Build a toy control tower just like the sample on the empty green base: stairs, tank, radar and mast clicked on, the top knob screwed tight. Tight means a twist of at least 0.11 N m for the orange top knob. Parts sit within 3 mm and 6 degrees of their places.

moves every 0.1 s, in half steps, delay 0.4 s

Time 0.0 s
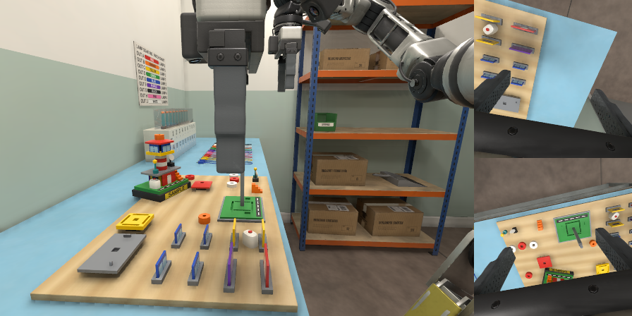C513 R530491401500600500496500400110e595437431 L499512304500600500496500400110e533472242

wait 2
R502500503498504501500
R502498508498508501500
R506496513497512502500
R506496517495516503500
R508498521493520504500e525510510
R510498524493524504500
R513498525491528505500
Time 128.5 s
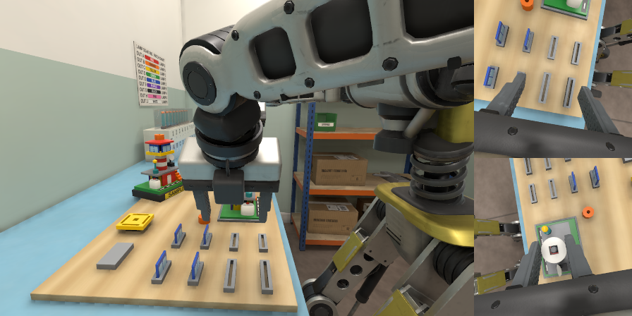C513 R503530385498587450400500504032e533490479 L498540327503587550600500494072e550483252

R500538502e502510500
R501536504
R501528504
R502522504
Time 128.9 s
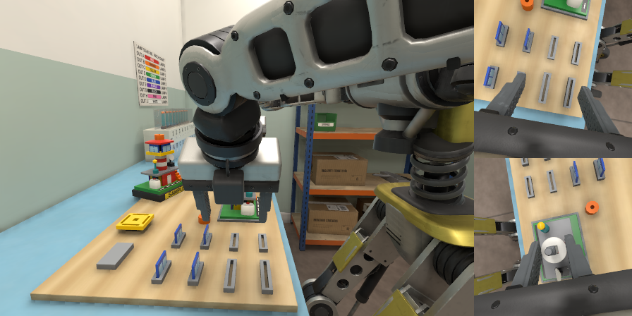C513 R504539385498587450400500504032e534494479 L498540327503587550600500494072e550483252

R502512502
R502508502
R502506502
hold
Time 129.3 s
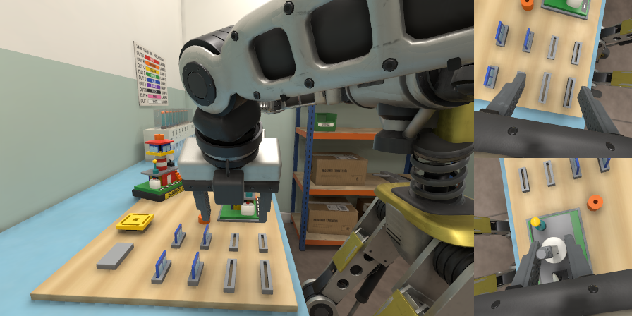C513 R503546385497586449400500504032e534497479 L498540327503587550600500494072e550483252

hold
R502506502502500498514
R502506502502500498510
hold
hold
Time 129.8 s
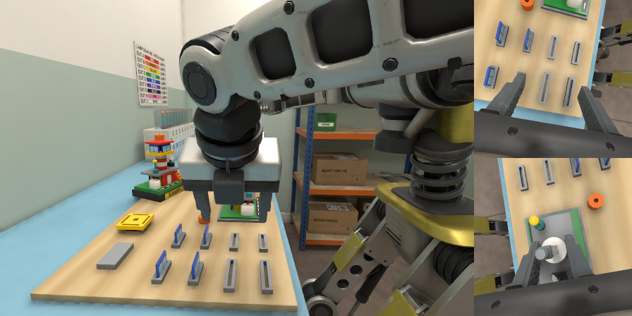C513 R503548385497586449400499504032e535498479 L498540327503587550600500494072e550483252

R500496502
R499490504
R500482512
R503472522
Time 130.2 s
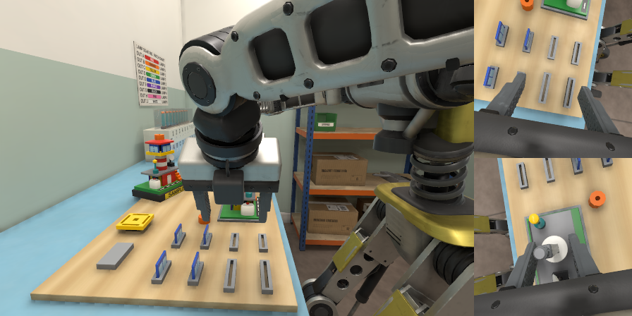C513 R503549386498587450400500504042e534498479 L498540327503587550600500494072e550483252

R503466536500504500500
R499464557500506500500
R491468572500506500500
R480476579500508500500
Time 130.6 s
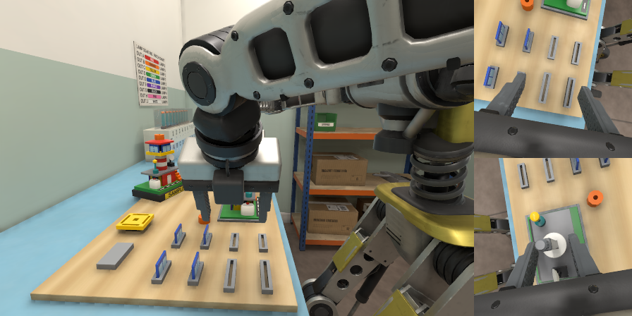C513 R504546388498587450400500504042e535497480 L498540327503587550600500494072e550483252

R468486583500510500500
R459492588500508500500
R453498587500508500506
R448504583500510500500
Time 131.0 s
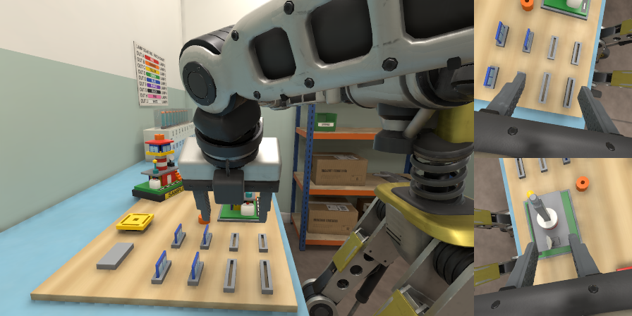C513 R502538401495587450400500509042e543493488 L498540327503587550600500494072e550483252

R444510580502510500500
R441514574502508500500e500496500
R436520571500508500500
R432524569500510500500
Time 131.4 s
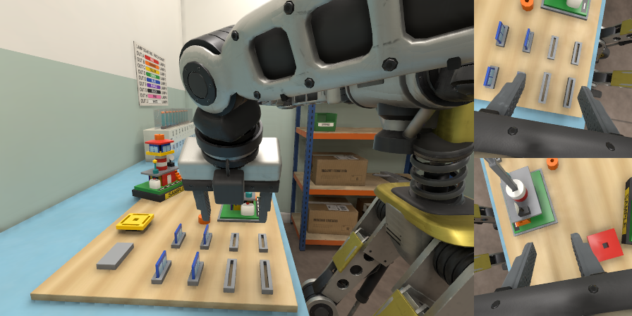C513 R493537420492586450401500516048e551492494 L498540327503587550600500494072e550483252

R432530565500510500500
R429534557500510500500
R429542545502508502500
R429550531502508502500
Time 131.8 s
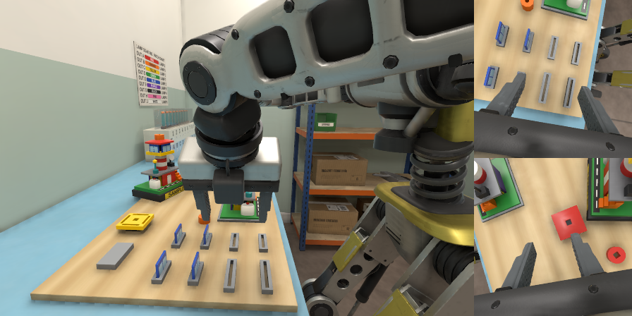C513 R479540437489586451403500522048e552492494 L498540327503587550600500494072e550482252

R440552518502508502500
R456548506502508502500
R474538499
R488524498500502500500
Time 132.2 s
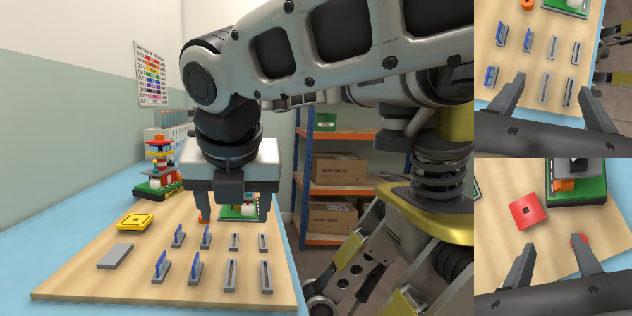C513 R464549448486586452404500529048e544496489 L498540327503587550600500494072e550482252

R496512499
hold
hold
hold
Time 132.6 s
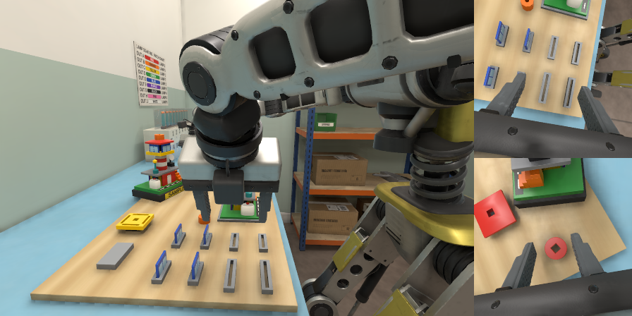C513 R456558450484587453405500533048e537500480 L498540327503587550600500494072e550482252

R502504500
R502510500
R502516500
R502520500
R502520500
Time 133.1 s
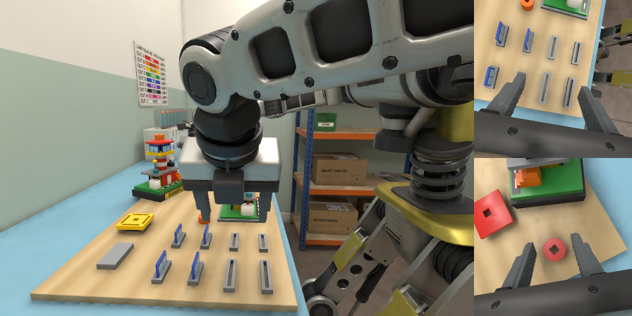C513 R456559450484587453406500533048e536501480 L498540327503587550600500494072e550482252

R500514500
R500506502
hold
R500500500
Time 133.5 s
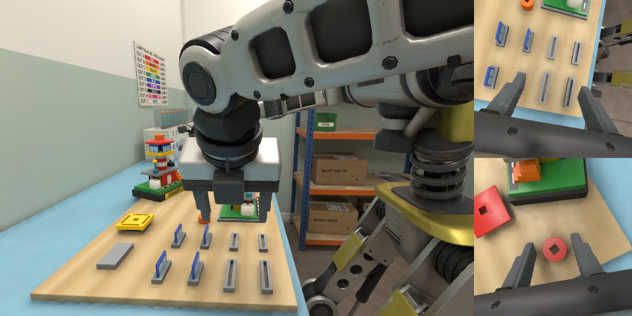C513 R456562450484587453406500533048e536502479 L498540327503587550600500494072e550482252

R500500500500500500460
R500500500500500500460
R500500500500500500460
R500500500500500500490
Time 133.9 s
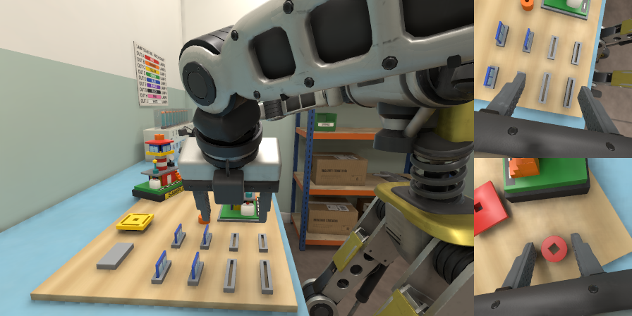C513 R456564450484587453406500533048e536503479 L498540327503587550600500494072e550482252

R500500500500500500490
R500496500500500500490
R502490498
R505474495500502500500
R511460489
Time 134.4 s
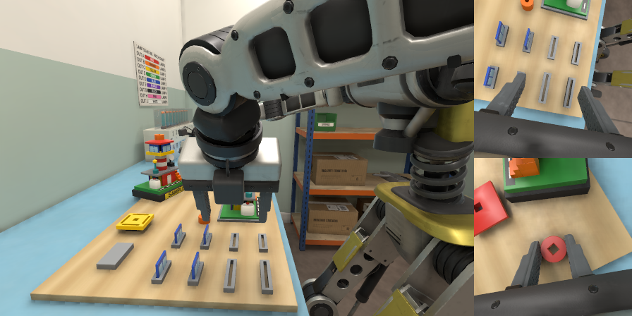C513 R456564450484587453406500533033e536503479 L498540327503587550600500494072e550482252

R517444474500504500500
R523432459500506500500
R532428452500508500500
R537430445500508500500
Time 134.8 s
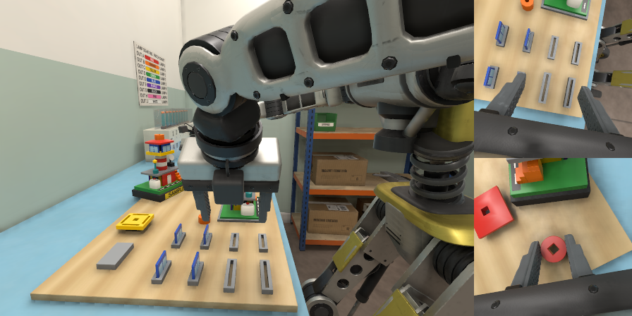C513 R457560449483587453406500534033e537502480 L498540327503587550600500494072e550482252

R541434440500506500500e514466518
R542438436498506498500
R544444434498508498500
R545450430500508500500
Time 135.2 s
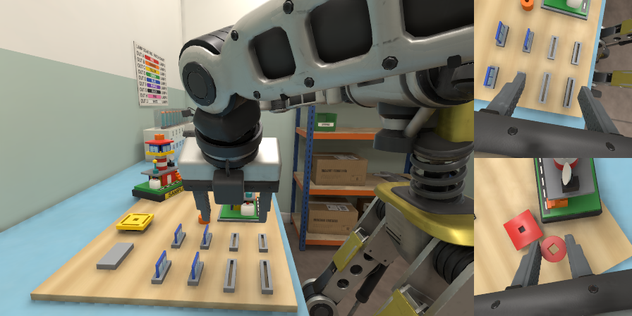C513 R463545440480587454408499539033e542496487 L498540327503587550600500494072e550482252

R549458429500508500500
R553464427498508498500
R555470428498506498500
R557472428500506500500
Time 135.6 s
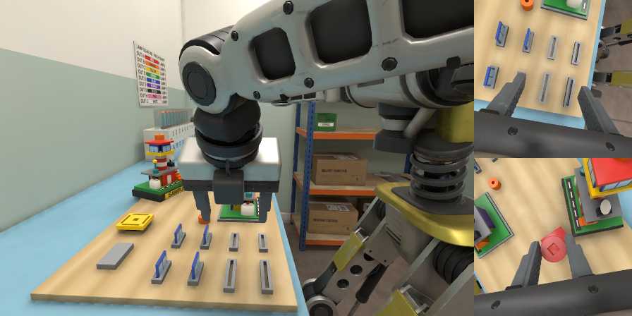C513 R472532425478587455410500544033e545490490 L498540327503587550600500494072e550483252

R557478426500508500500
R555482424500508500500e472474473
R555488426500506498500e470476472
R552492435500506498500
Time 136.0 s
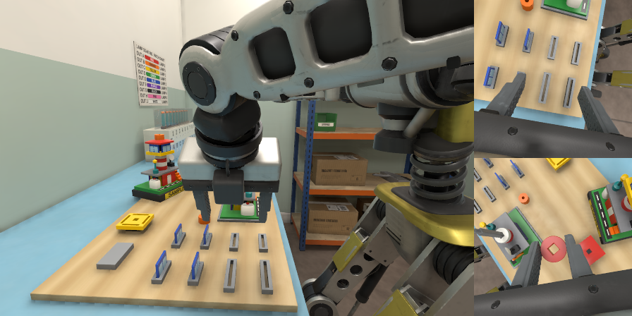C513 R484524409475587456413500549033e544486489 L498540327503587550600500494072e550483252

R542500448500506500500
R530506464
R518508482
R507510493498500498500
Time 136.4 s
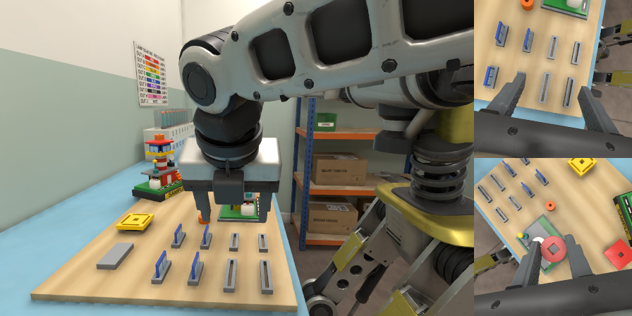C513 R497521393473587458415500553033e538481484 L498540327503587550600500494072e550483252

R502510498
R498508500500500500500
hold
R498504500
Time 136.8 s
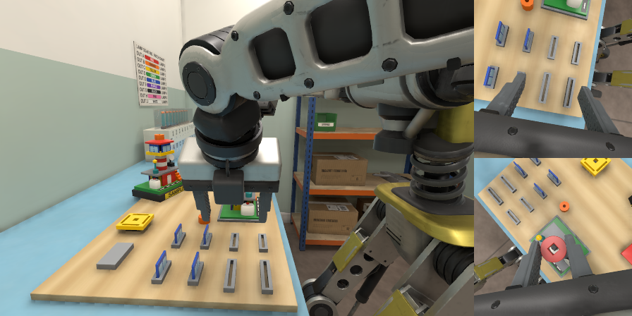C513 R502522386472587459417500555033e534480479 L498540327503587550600500494072e550483252

hold
hold
hold
hold
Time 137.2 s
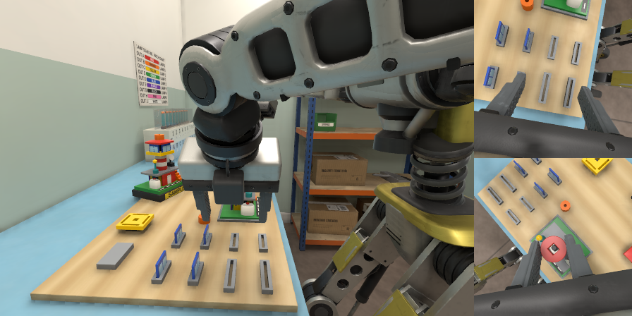C513 R502523386472587458417500555033e534481479 L498540327503587550600500494072e550483252

R502500500
R502504498
R502506498
R502506498
R502506500
R500508500
R500510500
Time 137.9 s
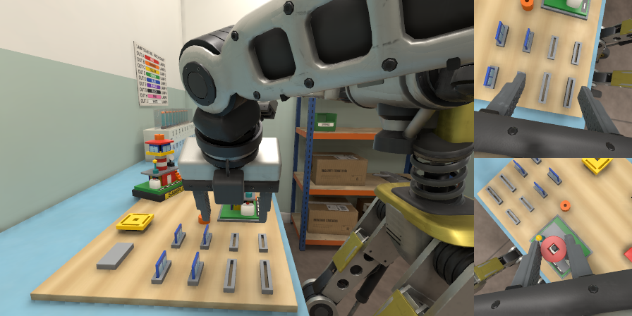C513 R502524386472587458417500555033e534481479 L498540327503587550600500494072e550483252

R500512500
R502514500
R500518500
R500522500
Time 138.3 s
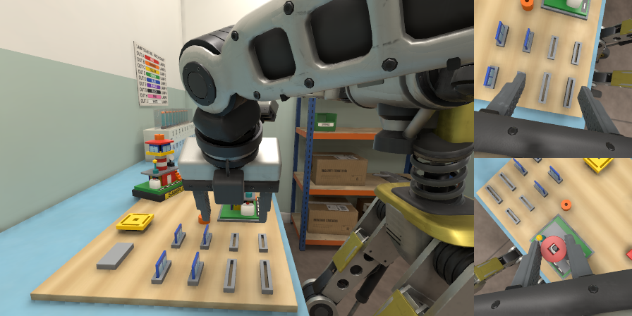C513 R503526386472587458417500555033e533482479 L498540327503587550600500494072e550483252

R500526500
R502536498
R500540498
R500542500
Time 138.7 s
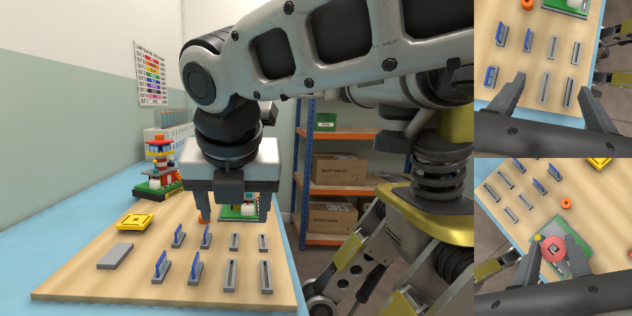C513 R503529386472587458417500555033e533484479 L498540327503587550600500494072e550483252

R500540500
R500534500
R500526500
R500520500
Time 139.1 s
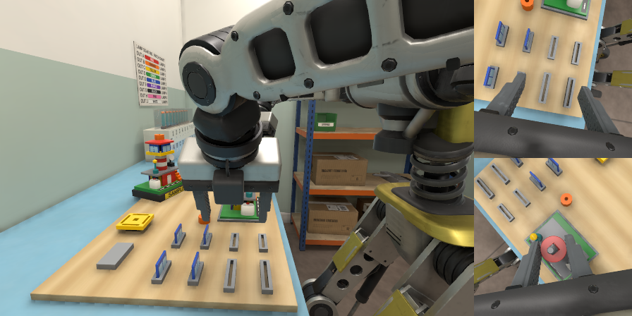C513 R502536386472587458417500555033e533488479 L498540327503587550600500494072e550483252

R500512500
R500506500
hold
hold
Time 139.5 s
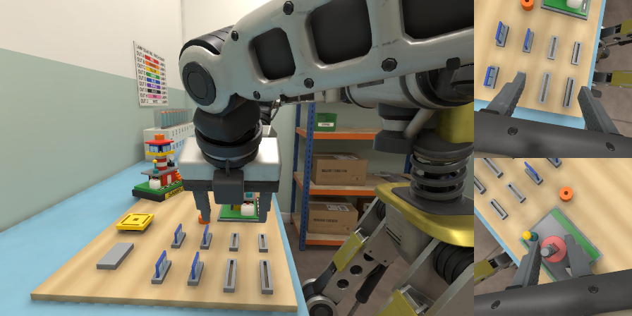C513 R502544386472586458417500555033e534492479 L498540327503587550600500494072e550483252

R500502502500500500514
R500502502500500500509
hold
hold
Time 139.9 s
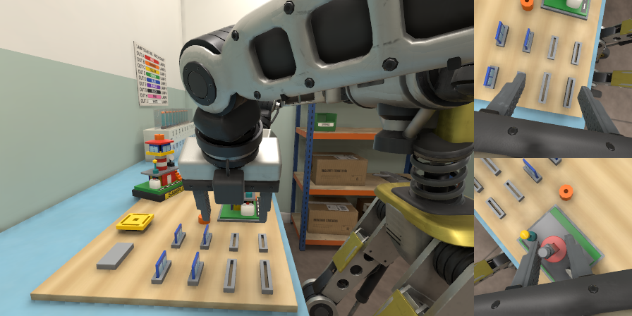C513 R502545386472586458417500555033e534493479 L498540327503587550600500494072e550483252

R500496500
R502490504e500484500
R506482515e509482511
R506476531
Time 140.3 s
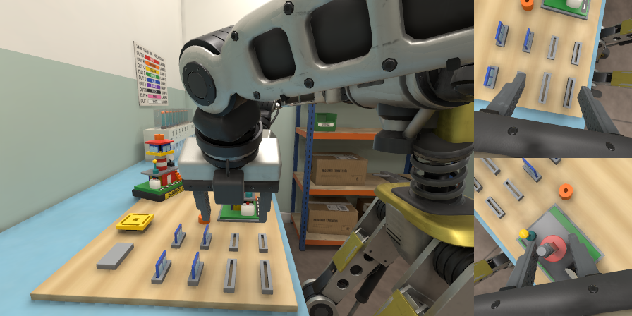C513 R502546386472586458417500555042e534493479 L498540327503587550600500494072e550483252

R505476554
R503480574
R501488591
R499498599500498500500
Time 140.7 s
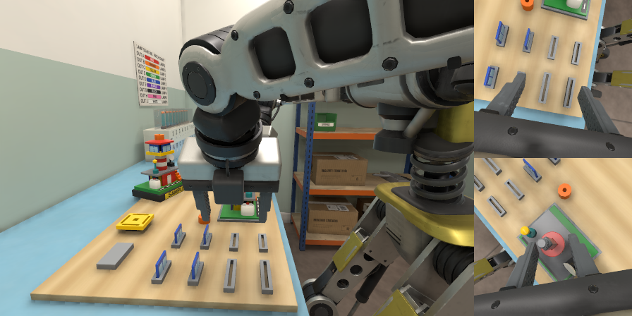C513 R503543388472587458417500555042e535491480 L498540327503587550600500494072e550483252

R497506601502498500506
R498510597
R498514595
R494518598
